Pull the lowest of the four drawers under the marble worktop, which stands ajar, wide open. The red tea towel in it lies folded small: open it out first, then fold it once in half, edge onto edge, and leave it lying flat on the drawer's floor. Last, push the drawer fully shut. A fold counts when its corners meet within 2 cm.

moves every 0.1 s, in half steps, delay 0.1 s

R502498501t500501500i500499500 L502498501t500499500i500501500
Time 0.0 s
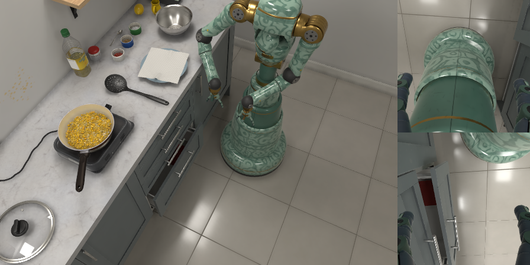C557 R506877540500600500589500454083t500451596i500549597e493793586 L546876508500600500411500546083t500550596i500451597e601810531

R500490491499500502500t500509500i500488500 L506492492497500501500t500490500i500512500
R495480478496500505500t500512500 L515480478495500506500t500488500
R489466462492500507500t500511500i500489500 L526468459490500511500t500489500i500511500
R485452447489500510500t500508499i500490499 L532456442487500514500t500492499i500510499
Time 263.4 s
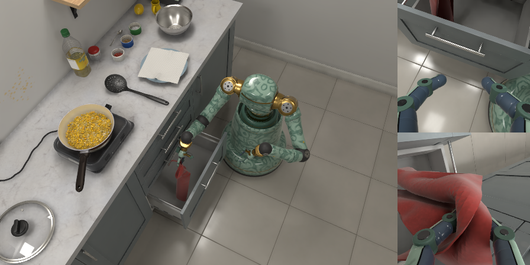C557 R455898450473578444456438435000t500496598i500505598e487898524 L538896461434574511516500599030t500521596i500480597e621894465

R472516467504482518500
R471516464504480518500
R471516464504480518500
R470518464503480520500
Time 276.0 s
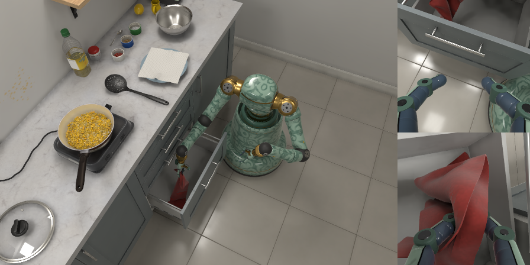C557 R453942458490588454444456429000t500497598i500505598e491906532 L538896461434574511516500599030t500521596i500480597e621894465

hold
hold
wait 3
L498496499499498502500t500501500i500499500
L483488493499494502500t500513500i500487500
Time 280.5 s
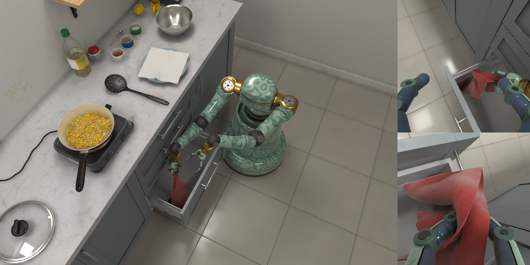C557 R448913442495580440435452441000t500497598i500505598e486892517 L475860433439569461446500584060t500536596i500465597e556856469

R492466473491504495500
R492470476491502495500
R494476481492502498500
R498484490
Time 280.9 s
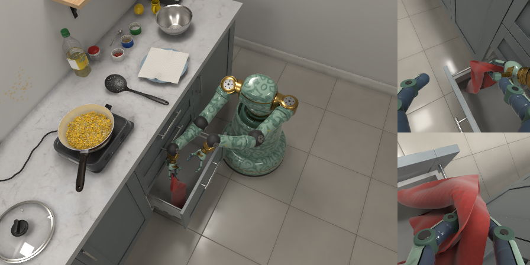C557 R446907436496576435432450446000t500497598i500505598e485886513 L475860433439569461446500584060t500536596i500465597e556856469

hold
R502498501500500500500
hold
hold
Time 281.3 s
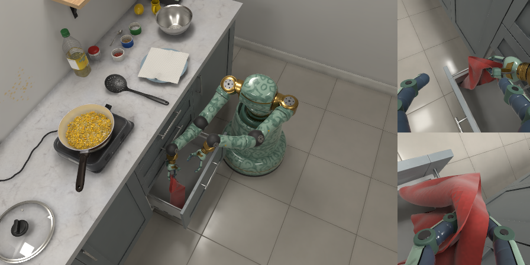C557 R445906435495575435432450447000t500497598i500505598e485885513 L475860433439569461446500584060t500536596i500465597e556856469

hold
hold
R505496503
hold
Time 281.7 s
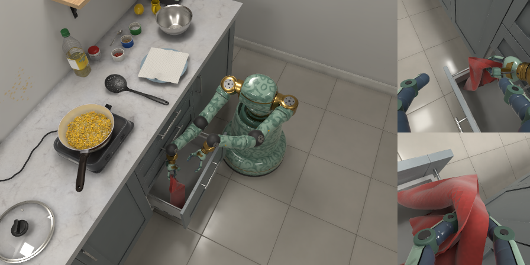C557 R445906435495575434432450447000t500497598i500505598e485885513 L475860433439569461446500584060t500536596i500465597e556856469

hold
hold
hold
hold
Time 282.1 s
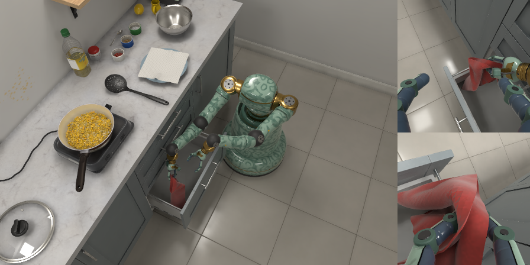C557 R446906435495575434432450447000t500497598i500505598e486885513 L475860433439569461446500584060t500536596i500465597e556856469

hold
hold
hold
hold
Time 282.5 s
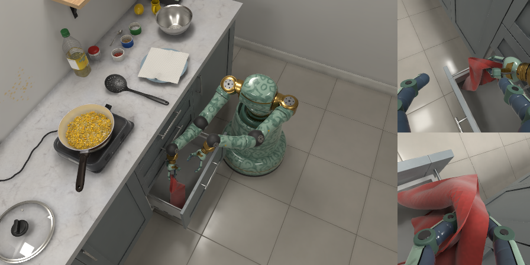C557 R446906435495575434432450447000t500497598i500505598e486885513 L475860433439569461446500584060t500536596i500465597e556856469

hold
hold
hold
hold
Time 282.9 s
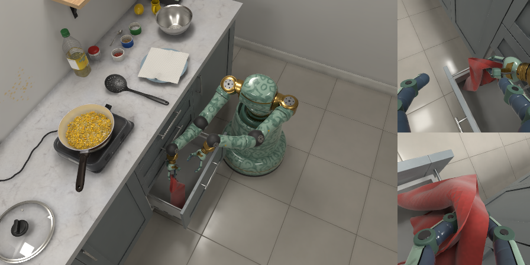C557 R446906435495575434432450447000t500497598i500505598e486885513 L475860433439569461446500584060t500536596i500465597e556856469

hold
hold
hold
hold
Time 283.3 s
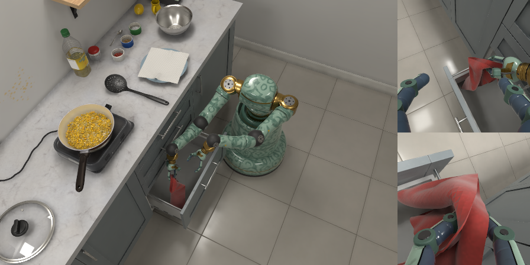C557 R446906435495575434432450447000t500497598i500505598e486885513 L475860433439569461446500584060t500536596i500465597e556856469

hold
hold
hold
hold
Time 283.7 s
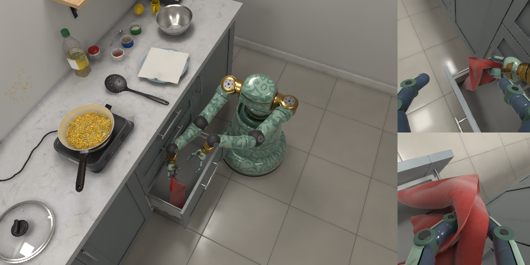C557 R446906435495575434432450447000t500497598i500505598e486885513 L475860433439569461446500584060t500536596i500465597e556856469

hold
hold
hold
hold
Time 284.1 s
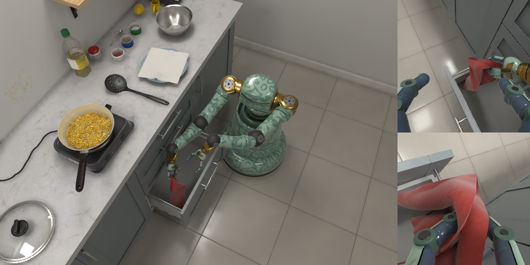C557 R446906435495575434432450447000t500497598i500505598e486885513 L475860433439569461446500584060t500536596i500465597e556856469

hold
hold
hold
hold
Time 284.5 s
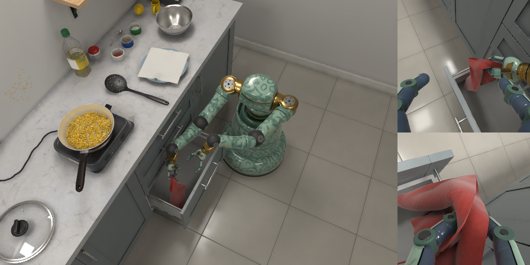C557 R446906435495575434432450447000t500497598i500505598e486885513 L475860433439569461446500584060t500536596i500465597e556856469

R505508507
R508518511
R512522520501500498500
R520522531504498497500
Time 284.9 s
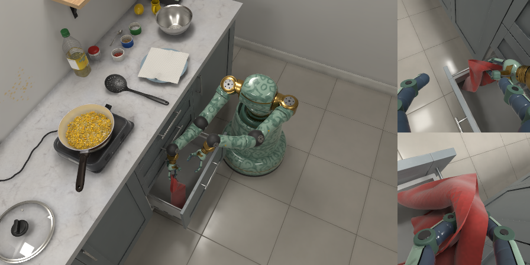C557 R446909436496576435432450447000t500497598i500505598e486889515 L475860433439569461446500584060t500536596i500465597e556856469

R530524545507498499500
R537524558509498500500
R541528564511496501500
R542534563513492500500
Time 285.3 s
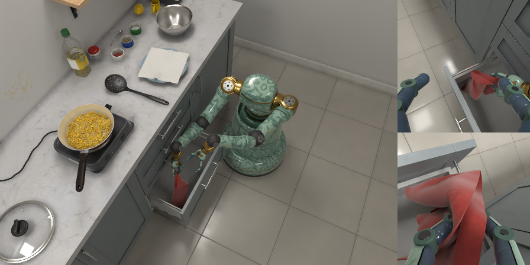C557 R453915447497579439433453443000t500497598i500505598e489900525 L475860433439569461446500584060t500536596i500465597e556856469

R534538556513494500500
R527540548511496501500
R521538538508496502500 L504498500
R516532529505496503500
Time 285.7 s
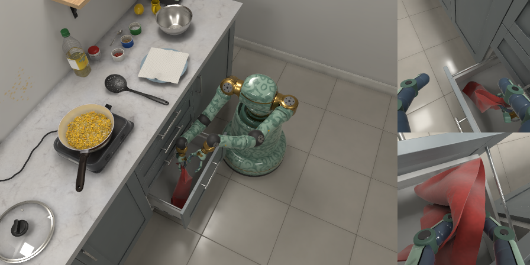C557 R459924459499584446436458436000t500497598i500505598e491907534 L475860433439569461446500584060t500536596i500465597e556856468

R510522519506496501500
R505514512
hold
R501500503
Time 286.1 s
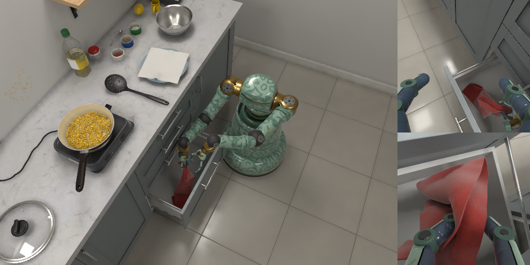C557 R461929462500586449437460433000t500497598i500505598e492909537 L475860432439569461446500584060t500536596i500465597e556856468

hold
hold
hold
hold
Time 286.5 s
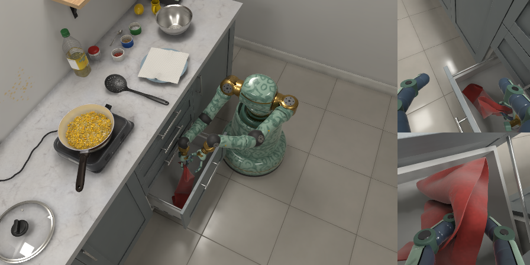C557 R461929462500586449437460433000t500497598i500505598e492909537 L475860432439569461446500584060t500536596i500465597e556856468

hold
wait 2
R501496498503500499500
R501492498509498500500
R498488499517494502500 L504498502
